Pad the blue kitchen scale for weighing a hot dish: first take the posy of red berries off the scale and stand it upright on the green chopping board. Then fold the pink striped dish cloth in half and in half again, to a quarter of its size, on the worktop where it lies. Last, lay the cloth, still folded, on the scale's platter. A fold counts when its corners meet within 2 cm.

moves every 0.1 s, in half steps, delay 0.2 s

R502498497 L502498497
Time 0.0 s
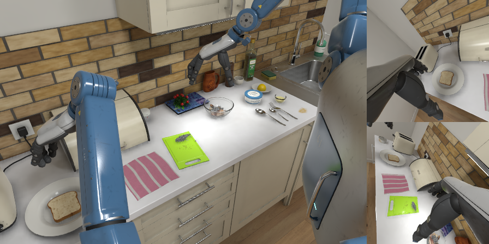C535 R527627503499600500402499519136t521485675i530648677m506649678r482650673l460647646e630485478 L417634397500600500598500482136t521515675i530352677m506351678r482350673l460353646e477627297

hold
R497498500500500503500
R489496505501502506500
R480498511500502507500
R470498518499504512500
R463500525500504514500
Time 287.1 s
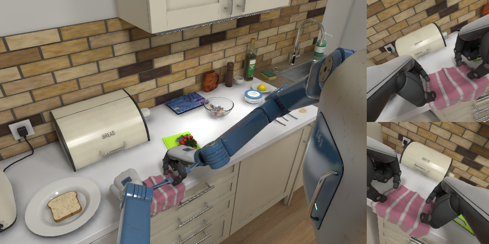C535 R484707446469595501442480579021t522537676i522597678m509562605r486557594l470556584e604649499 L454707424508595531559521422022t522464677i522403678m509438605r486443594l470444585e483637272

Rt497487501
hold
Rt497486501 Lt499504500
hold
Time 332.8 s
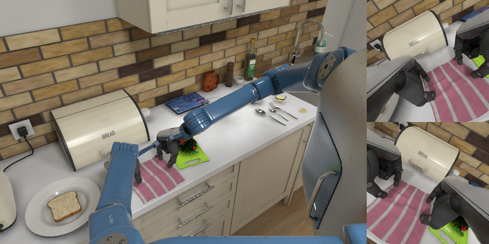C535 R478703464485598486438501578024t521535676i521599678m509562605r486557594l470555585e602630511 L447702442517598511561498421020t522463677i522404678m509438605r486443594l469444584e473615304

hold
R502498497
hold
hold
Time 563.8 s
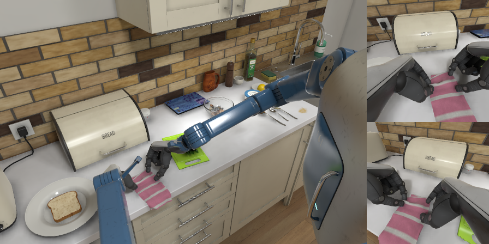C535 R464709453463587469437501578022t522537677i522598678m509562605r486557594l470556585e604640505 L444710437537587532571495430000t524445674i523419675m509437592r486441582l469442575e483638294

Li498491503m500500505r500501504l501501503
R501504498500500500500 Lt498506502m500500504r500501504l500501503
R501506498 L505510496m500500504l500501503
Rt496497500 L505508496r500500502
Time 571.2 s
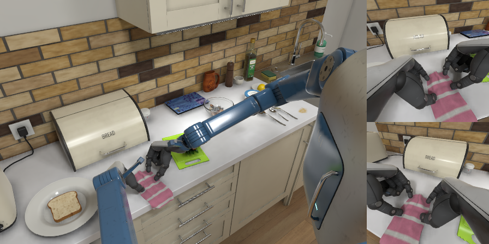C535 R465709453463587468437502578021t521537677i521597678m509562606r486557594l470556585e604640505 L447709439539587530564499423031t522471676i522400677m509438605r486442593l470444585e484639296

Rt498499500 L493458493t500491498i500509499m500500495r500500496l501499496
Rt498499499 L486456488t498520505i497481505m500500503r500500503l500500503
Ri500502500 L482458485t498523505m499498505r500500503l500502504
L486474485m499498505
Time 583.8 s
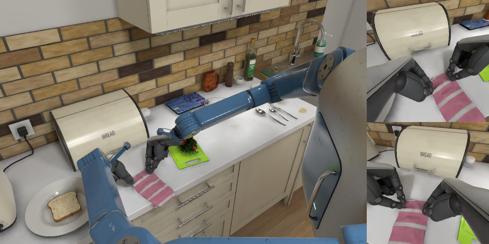C535 R461708457469586460443517581000t521556677i523574678m509562597r486559586l469557578e600637507 L441706441546588512556482419000t521446675i525429678m509438597r486441586l469443578e479625312

R502504497t503527490i505472488m500500499r500500498l501501498 L500514497t502481495i502510495e506502519
Rt504532487i506469485m500501496r500501496l501501497 L502510497t503470490i504522489m500499498r499500499l501500499
Rt503524491i504477490m500500496l501501497 Lt504467488i505528486m500499496r499499497l501499497
Rt502516495i503484494m500500496r500501496l500501497 Lt505468488i506528487m500500496r500499496
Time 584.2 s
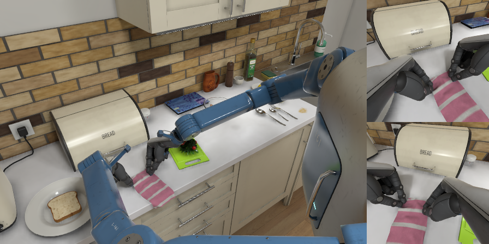C535 R461710457469586459443518581000t521557676i524571678m509562596r486559585l469558577e600638506 L440709442545588513557483419000t520442675i525428678m509438597r486441586l469443578e480626314

Rt502514495i503486495m500501496r500501496l500501497 Li506529487m500500496r500499496l500499497
Ri502486495 Lt506469487i506530486m500499497r500499497l500499497
Rt502515495r500502498 Lt506469487m500499497
Ri502485494 L501506498t506468487r499498498
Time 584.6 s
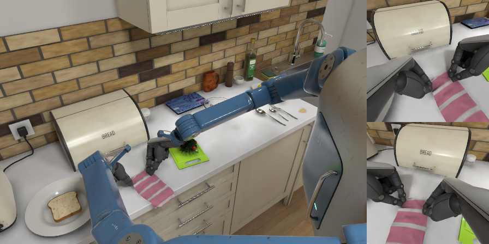C535 R461710457469586459443518581000t521557677i525572678m509563590r486560580l469559573e600638506 L440709442545589513557483420000t518440676i524427678m509437591r486440581l469442574e480625314

R501502498t502518495i503484494 L499506504i506531486
R501504498t502516495i503485494 L496506509
Rt502519494i503482493 L496506512t506467487
Rt502522492i503479491 L496506512m500499500
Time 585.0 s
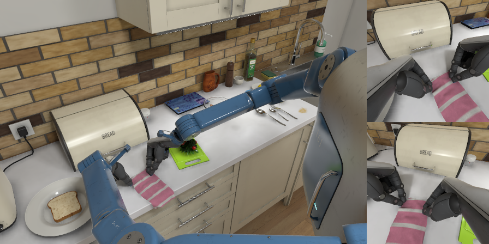C535 R461710457469586459443517581000t521556677i524571678m509564589r486561579l469559572e600639506 L439709442545588513557483419000t518440676i524427678m509437589r485439580l469441573e481625315

Rt503525491i504476490 L502506511
Rt503528489i503473488 L508506510
Rt503530487i503470486 L514506508
Rt504533486i506468485 L518506505i506532485
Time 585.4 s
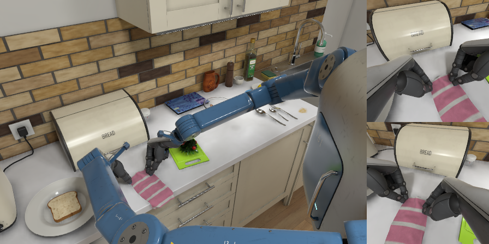C535 R461710457469586459443517581000t521557677i525571678m509564589r486561579l469559572e600639506 L438709445545588513557483419000t518440677i524427678m509436589r485439580l469441573e482625319

Rt505533486 L517506504
R502502497 L510506500
hold
hold
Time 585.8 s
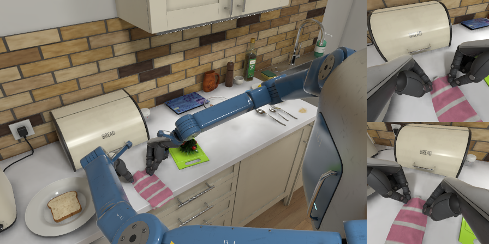C535 R461710457469586459443517581000t520557677i525571678m509564589r486561579l469559572e600639506 L440709447544589513557483420000t518439677i524426678m509436589r485439580l469441573e482625320

R502484497
R499470494
R478466489t504530488i505471487 L507506497
R459478481t504532487i505470486r499500500e453516484
R447492475t505533486i506469485e441526476
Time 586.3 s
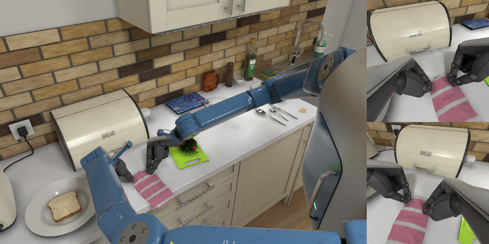C535 R461707457469586459444517581000t520557677i524571678m509564589r486561579l469559572e600638506 L440709447544589513557483420000t518439677i524426678m509436589r485439580l469441573e482625320

R447500478t501502500i499502501
R465512483t502503499m500499506r500498506l501498505
R486516492t503520493i503483493m500499507
R500520497t504527490i505474489m500500501r500500501l501500501
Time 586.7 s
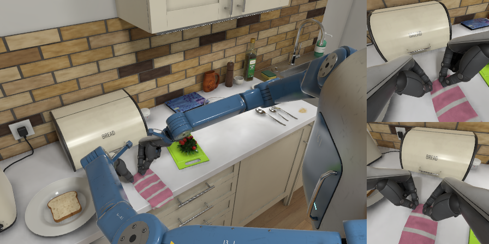C535 R452705453469586459443518580000t520557677i524572678m509564589r485561579l469559572e591642503 L440709447544589513557483420000t518440677i524427678m509436589r485439580l469441573e482625320

R503520500t504529488i506468486m500500496r500501496l501501497
R501514498t505531487i507466484m500500496
Rt505528488i506469486m500501497r500501497l500501497
R502504497t505530488i506469486
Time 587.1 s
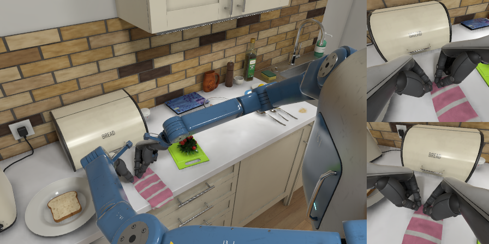C535 R449709452469586459443518580000t520559676i524573678m509563592r486560582l469558575e589645500 L440709447544589513557483420000t518439677i524426678m509436589r485439580l469441573e482625320

Rt505532487i506467485
hold
hold
R512502504
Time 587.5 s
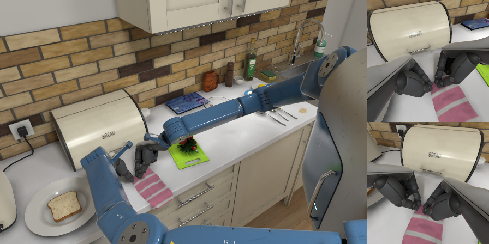C535 R449710452469586459443517581000t519557677i524571678m509564589r486561579l469559572e589645500 L440709447544589513557483420000t518439677i524426679m509436589r485439580l469441573e482625320

R520502509
R526500516t505533486
R527500517
R526500518
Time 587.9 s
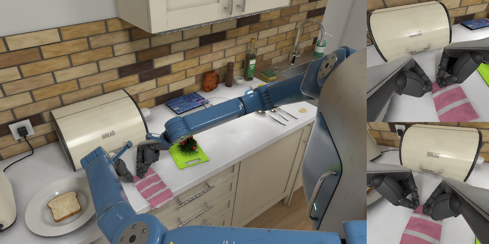C535 R451710453469586459443517581000t520557677i525571678m509564589r486561579l469559572e591644501 L440709447544589513557483420000t518439677i524426679m509436589r485439580l469441573e482625320

R527500517 L505506496
R526500516
R527498517
R526498516 Lt503496499i500505499m500501503r500501502l501501502
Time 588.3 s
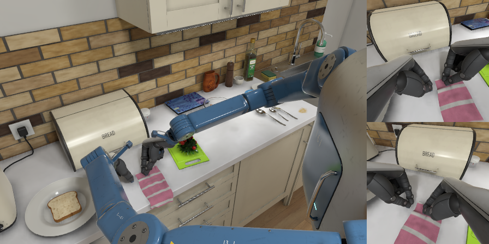C535 R456710457469586459444517581000t520557677i525571678m509564589r486561579l469559572e596641504 L440709447544589513557483420000t518439677i524426678m509436589r485439580l469441573e482625320

R523498516 Lt503498499i500503499m500502505r500502504l501501503
R514498508t504527490i504474489m500500499r499501499 Lt503499499i501501500m500502507r500502506l501502505
R506498502t504521493i503480492l500501499 Lt503497498i501502499m500501506r500502505l501501505
Rt503516495i502485494 Lt502497499i500501500m500500505r500501504l501501503
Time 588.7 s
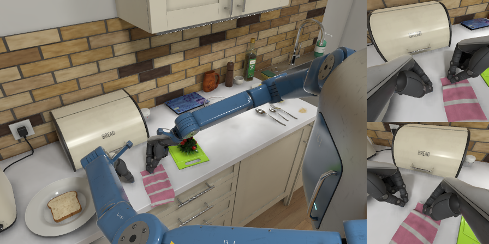C535 R461710461469586459444517581000t520557677i525571678m509564589r486561579l469559572e600638507 L440709447544589513557483420000t519442677i524426678m509437593r486441583l469442575e482625320

Lt502496498i500502499l501500502
Ri502485494l501500501 Lm500500501l501500500
Rt503519494 Li501501499m500500499r500500499
Ri502485494 Lm500500498l500500499
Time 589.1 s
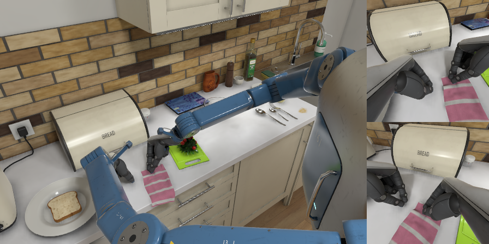C535 R461710461469586459443518581000t520555677i524570677m509564589r485561579l468560571e601637507 L440709447544589513557483420000t519443676i524427678m509438599r486442588l470443580e482625320

Rt503520493i502484494 L506498495
Rt503521493i503483494 L503482492i500501500
R497498498t503522493i503482493 L496466488r500499499l501500499
R488500496t504524491i504479491l501499500 L490452483
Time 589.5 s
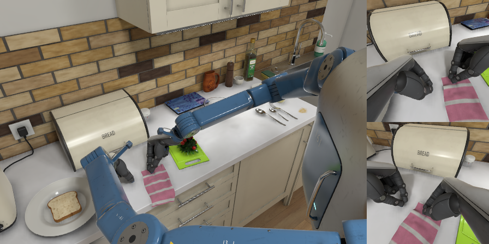C535 R461710461469586459443518581000t520555677i524570677m509564589r485561579l468560572e601637507 L440709447545589513557483420000t520442676i525425678m509438597r486442587l469443579e482625319

R480502493t505527490i505475489e472510490 L486450471499502504500e481474475
R477502491t505530488i505472487 L483452451501502513500e472472446
R478502489t505532487i506469486 L478452433501502520500t501498499e468470421
R478504487t505534486i506468485 L478454423501502520500e472472412
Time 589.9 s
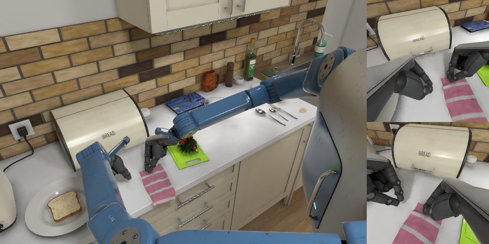C535 R458710460469586459443518580000t519557677i524571678m509564589r485561579l469559572e599638506 L438701443542590512557484419000t520442676i525425679m509438597r486441586l470443578e479622314

R479504485 L478454421501502520500
R479504485 L478456421501502520500
R479504485 L479460429501502520500
R479504485 L484470442500502514500
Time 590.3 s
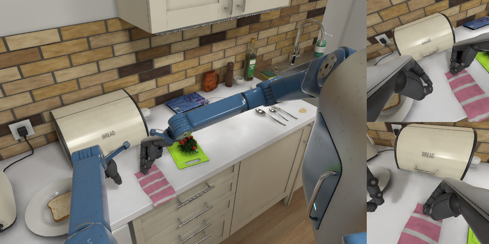C535 R454710458469586459443518580000t519557677i524570678m509564589r485561579l469559572e594640505 L432692428527595513558494419000t520443675i525425679m509438597r486441586l470443578e472615295

R484504489 L492480463499502509500
R491504491 L495490482
hold
L501498498
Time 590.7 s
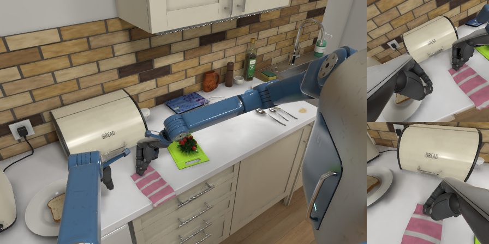C535 R450710456469586459443518580000t519557677i524570678m509564589r485561579l469559572e591643502 L429687418518598513558501419000t520443675i525425679m509438597r486441586l470443578e470611281

hold
R501502498
R500486497
R501466496
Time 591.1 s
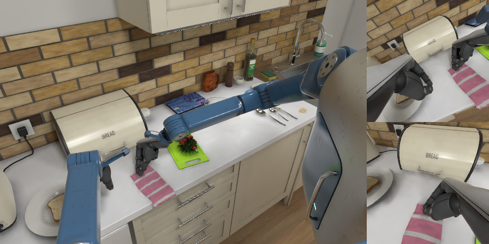C535 R449710456469586459443518580000t519557677i524570678m509564589r485561579l469559572e590643502 L428686418518598513558500418000t520443675i525425679m509438597r486441586l470443578e470611281

R505448493 L502498497
R510444490503500500500
R516456477510500502500
R520468468518500505500t503502500i500501501m500500501r500500501l501500501
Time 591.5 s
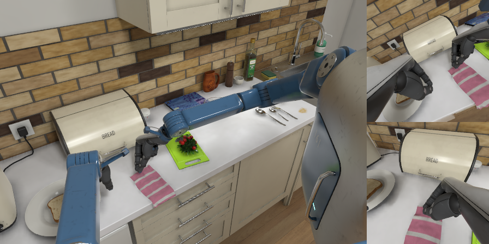C535 R450703456469586460444517581000t519557677i524570678m509564589r485561579l469559572e590641503 L428687418518597513558500418000t520443675i525425679m509438597r486441586l470443578e470611281

R518484471517500504500i499503501m500499507r500498506l501498505
Rt503509497i501495498m500498510r501497509l502497508
Rt503518494i502484494m500499504r500499503l501499503
Rt503514495i502487495m500500496r500501496l501501497
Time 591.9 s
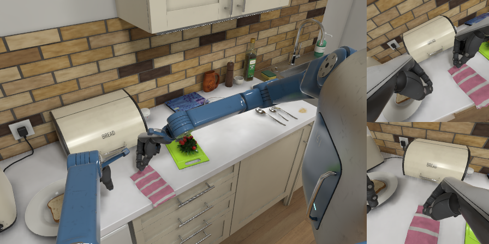C535 R453697452466589469444508582000t520557677i524575679m509563593r485560583l469558575e590642503 L429687418518597513558500418000t520443675i525425679m509438597r486441586l470443578e470611281

Rt503512496i502489496m500500496r500501496l501501497
Rt502505498i501495499m500500496r500501496l500501497
Rt502503498i501497499m500501497r500501497l500501497
R507496490503502502500t502501499i501499500m500501498r500501498l500501499e492502497
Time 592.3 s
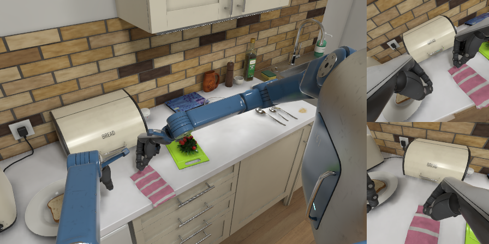C535 R452698452466589468444508582000t519558677i524574678m509562593r486560582l470558575e590642503 L428687418518597513558500418000t520443675i525425679m509438597r486441586l470443578e470611281

R516496477511502505500t501494500i499508501m500500504r500499502l501499502
R528498461521502508500t501482500i497522502m500498511r500498506l501498504
R537498443530502509500t501478500i498522499m500498511r500497511l501497509 Lt501497499
R544496433536504511500i498517498m500501509l500499506
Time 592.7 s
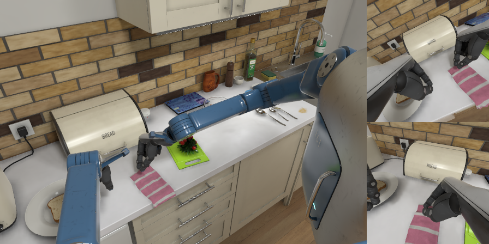C535 R454697450464589473444503583000t520554676i524577680m509562593r486559582l469558574e590642503 L428687418518597513558500418000t520443675i525425679m509438597r486441586l470443578e470611281

R546498427540504513500t500493500i499507498m500500503r500499506l500499503
R548500428540504513500t500499500m500500503r500500503l500500503e484556447
R545500429540504513500e479552446
R547500430541504512500
